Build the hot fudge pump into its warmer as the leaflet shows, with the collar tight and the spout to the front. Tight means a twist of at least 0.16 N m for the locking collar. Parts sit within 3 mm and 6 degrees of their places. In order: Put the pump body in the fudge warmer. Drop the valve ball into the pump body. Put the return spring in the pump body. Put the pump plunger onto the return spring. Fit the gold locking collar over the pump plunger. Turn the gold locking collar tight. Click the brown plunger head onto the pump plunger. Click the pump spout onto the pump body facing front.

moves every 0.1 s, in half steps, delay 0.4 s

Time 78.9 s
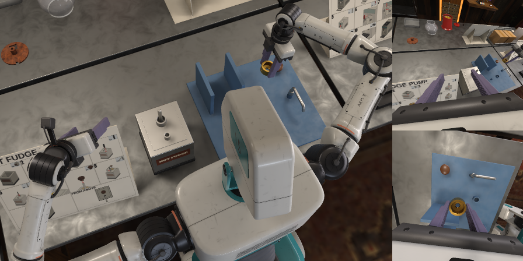C564 R566822466484599493537499407049e633750422 L435764385516569571592465514085e409762280

R467478470490498525500 L527492507497504483500
R469478470490500525500 L529492507497504483500
R468474472490500525500e516506489 L527490507497506483500
R470474473490498525500 L527490509495506483500
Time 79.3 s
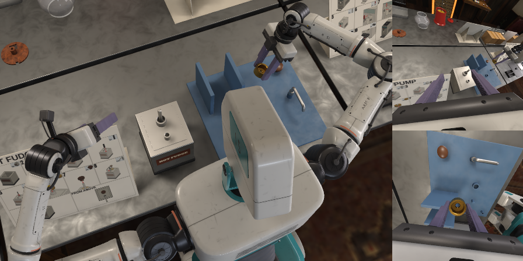C564 R559817461468594486537499407049e636752420 L440762387526568568588454512085e408760282

R470476473490498525500 L527490509495506483500
R471476471489500527500 L525490508497504483500
R471474471489500527500 L523490506497504483500
R470474473490498525500 L525490506497506483500
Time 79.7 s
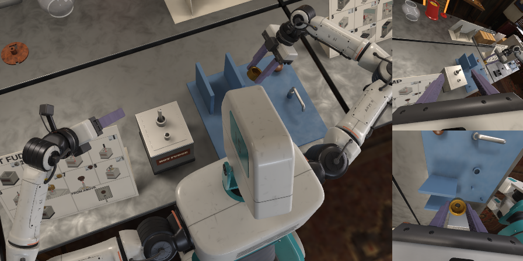C564 R551811454450584478539499408049e640754417 L447760389539566565581442510085e407757285

R468474474490498525500 L527490509497506483500e501488508
R468472476490500525500e507508493 L531494511497504483500
R470470474490500525500 L534494512497504483500
R470470473490498525500 L536502512495506483500
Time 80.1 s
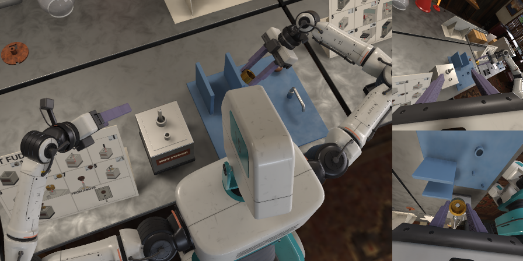C564 R545805447435570471540498408049e643758415 L453757391550561561573432509085e407755288

R471474471490498525500 L540508513496506485500
R472472473489500527500 L544510516496504485500
R477470472489500527500 L546512516496504485500
R477472472490500525500 L548516518496504485500
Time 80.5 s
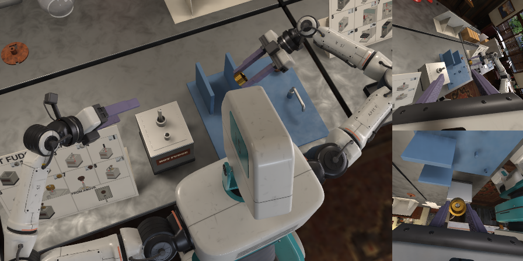C564 R538799441424554465541498409049e645760414 L460757394560556557564423508085e406753290

R473472471490498525500 L548516518496504485500
R472472473490498525500 L548514516496504485500
R472474473490498525500 L548514518496504485500
R474472473490500525500 L548514518496504485500e499490528
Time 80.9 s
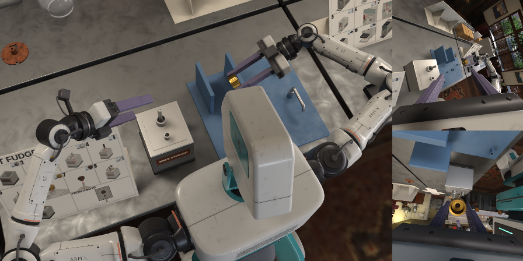C564 R532793434415536461541499409049e647763412 L471760398568550554555417508085e406752295

R474470473490500525500 L545514520496504485500
R477468472490498525500 L545514520498504486500
R477468472489498527500 L548514518497504483500
R474470473489500527500 L548512516496504485500
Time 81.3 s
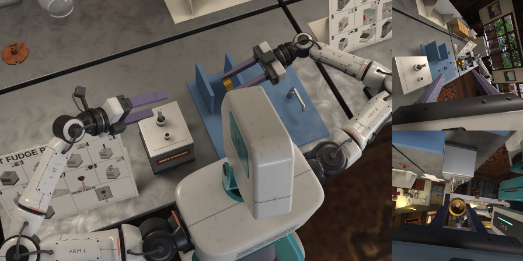C564 R526786428410516458542499409049e647765412 L481763402575544550545411509085e405750301

R474470475490500525500 L548512516496504485500
R476470474490498525500e485510514 L548512518496504485500e501502541
R478474476492498525500 L543512520498504486500
R483482481493500519500 L534510516498504487500
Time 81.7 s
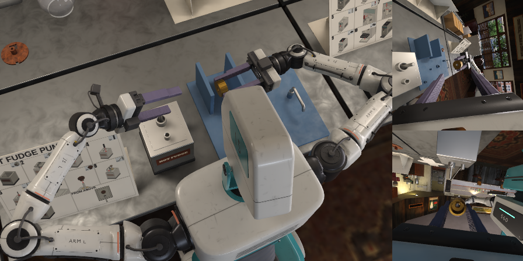C564 R521780423410497457543500410049e646767413 L491766406581536546536407510085e405750307

R488488490494500511500 L523508510497502491500
R495492495497500506500 L511504504
hold
hold
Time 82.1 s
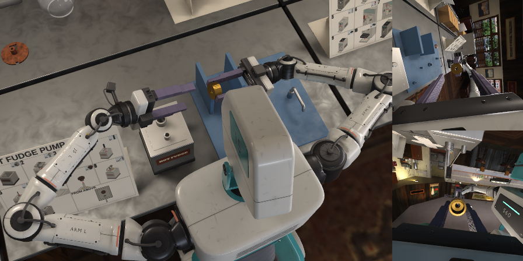C564 R516774417412478457544501410049e643770416 L501769410586528543526404511085e405751316

R500500500
L500500500
L506502503
L515506507
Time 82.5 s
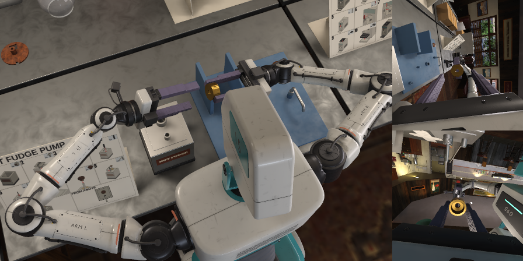C564 R515773416413473458543501410049e641772417 L503769411587526542524404512085e405753320

L523510508
L527510509
L527510511
L527510511
L526510513
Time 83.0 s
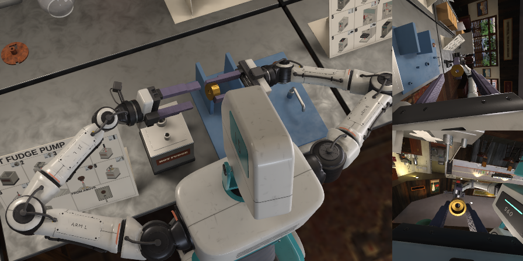C564 R515773416413473458543501410049e641772417 L504770412587526542524404512085e405753321

L526510513
L524510512
L523508510
L519506507
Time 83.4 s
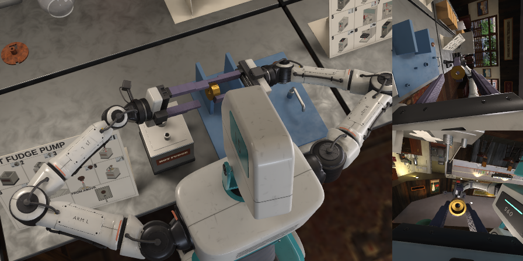C564 R515773416413473458543501410049e641772417 L510772414587526542524404512085e406752327

L513504506
L505504505
hold
L500498500
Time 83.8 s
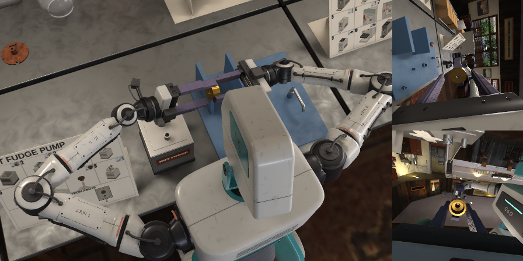C564 R515773416413473458543501410049e641772417 L517774417587526542524404512085e409752334

hold
hold
hold
L502498498
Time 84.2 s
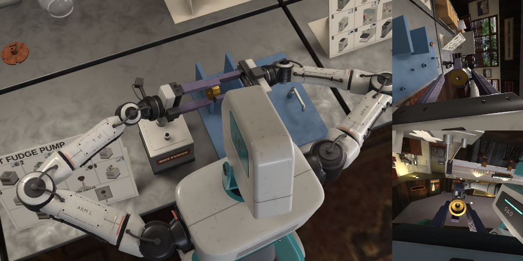C564 R515773416413473458543501410049e641772417 L518775418587526542524404512085e409752335

L505496497
hold
L500498498
hold
L500500500
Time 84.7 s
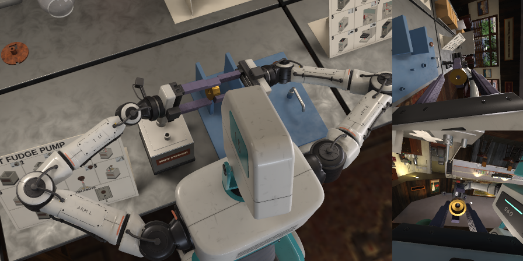C564 R515773416413473458543501410049e641772417 L518774418587526542524404512085e409751335

L500500500500500500460
L500500500500500500460
L500500500500500500460
hold
L500500500500500500460
L500500500500500500460
L500500500500500500490
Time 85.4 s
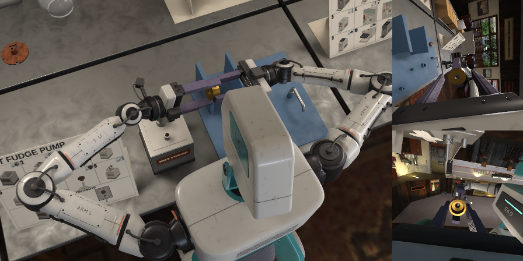C564 R515773416413473458543501410049e641772417 L518774418587527542524404512085e409751335

L500500500500500500490
L500500500500500500490
hold
hold
hold
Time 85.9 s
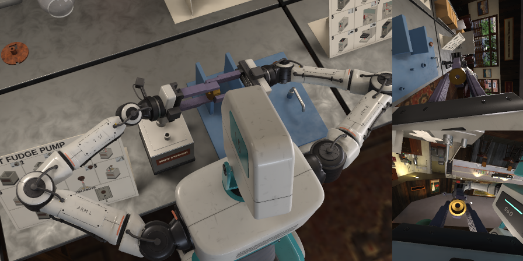C564 R515773416413473458543501410049e641772417 L518774418587526542524404512049e409751335

hold
hold
R500500500500500500526
hold
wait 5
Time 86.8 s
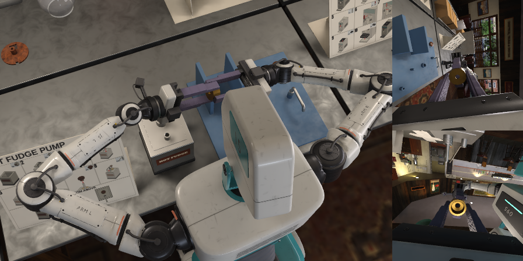C564 R515773416413473458543501410055e641772417 L518774418587527542524404512049e409751335

hold
R510502504 L491498494
R519506507 L480494488
R527508511 L468490484
R530510513 L463488481
R528510513 L466490484
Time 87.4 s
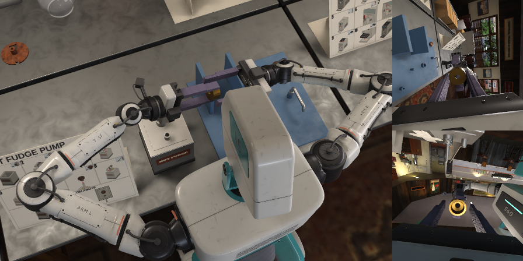C564 R515773416413473458543501410075e641772417 L518774418587527542524404512049e409751335

R521506510 L476492488
R511502506 L489496494
hold
L500500502
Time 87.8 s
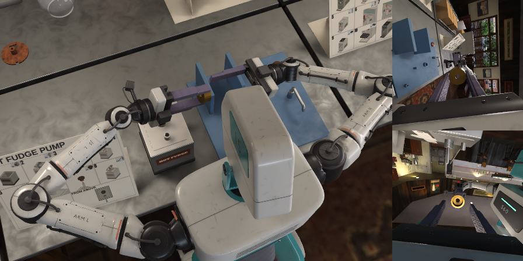C564 R522775419413473458543501410075e645772414 L510772413587527542524404512049e406753326

hold
R500500500 L500500500498500500500
R504506501503502496500 L498498502486494498500
R508514501504504490500 L493498503470488497500
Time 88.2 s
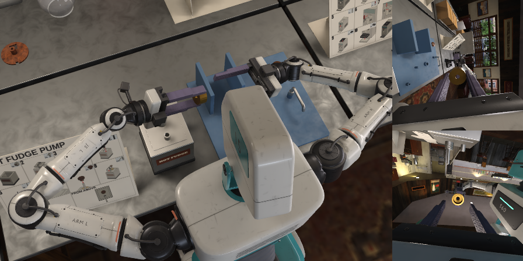C564 R523775420413473458543501410075e645772413 L509771413587527542524404512049e406753324

R514520502504506487500 L489496502456484498500
R517524505505508483500 L485496504444480496500
R519526505505510481500 L485498504440478496500e523430498
R518526503508508479500 L486498502440476496500
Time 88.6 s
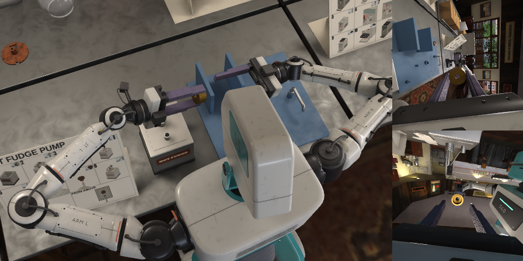C564 R524776420412476459542501409075e646772413 L508771413586529543522405520049e406752324

R518526503508508479500 L486498500442472496500
R517524505505510481500 L486498500442468496500
R517524505505508481500 L486498502443466498500e539432499
R519524505507508481500 L485500504443466498500
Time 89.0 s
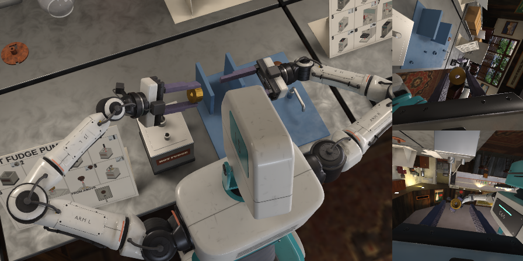C564 R528782421407492464536499407075e652769406 L505770414580546539510425566049e411735324

R519524505507508481500 L485500504445462499500
R520526503505508481500 L485500504449460499500e532464503
R520526501506508479500 L485500504451458500500e521480508
R518526503505508481500 L483504503451456500500e516486513
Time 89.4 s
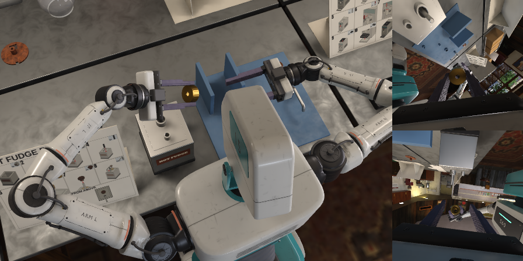C564 R532788423405508471529499404075e656767399 L502770414572560535488461591049e419721324

R515520505505506485500 L484502501453454502500e520480514
R511514504504506489500 L484504501453454502500e522482516
L486504502457452503500e522484516
R502502500 L486506502459448503500e524484514
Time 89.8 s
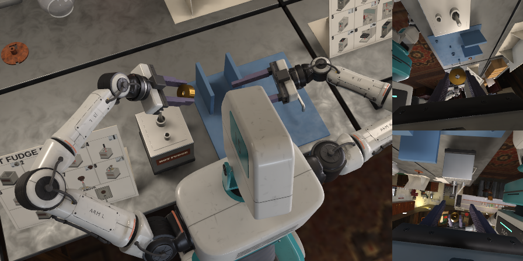C564 R536793423405522477524500403075e659767395 L499770414563571531461494592049e424716325

L484506501461446505500e521488518
R500500500 L484506499461448505500e521490520
L482508499464446506500e523488518
L482510501468444509500e524490516
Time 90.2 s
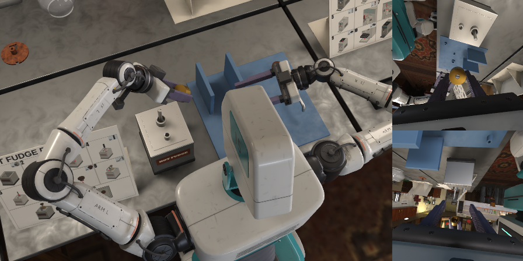C564 R538796424406528481520501402075e661766392 L495771415550583525427524564049e430711329

L482512501470442509500
L482514501470442509500e529486519
L484512501472442509500e524492524
L484512501476440512500e524494524
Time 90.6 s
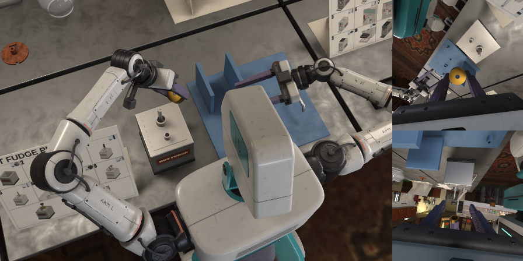C564 R538796424406528481520501402075e661767392 L491773415537591519408533521049e434709334

L484512501480438513500e525496523
L486512502482438513500e529494521
L484514501482440513500e530496524
L484514501483438513500e528498525
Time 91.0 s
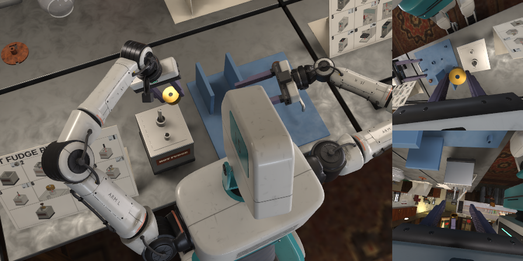C564 R538796424406528481520501402075e661766392 L487776415524596512406527477049e439707337

L484514501488436510500e517500519
L484518501491436507500e508504514
L484520501493436507500e502508514
L483520503495434507500
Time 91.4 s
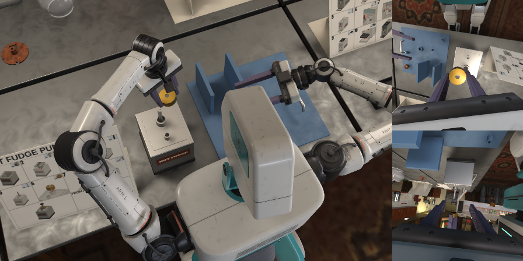C564 R538796424406528481520501402075e661767392 L484779415510599506427511433049e445706342

L485518504497434504500e500508510
L487518504498436502500
L487522504498436500500e490512508
L489520504500436500500
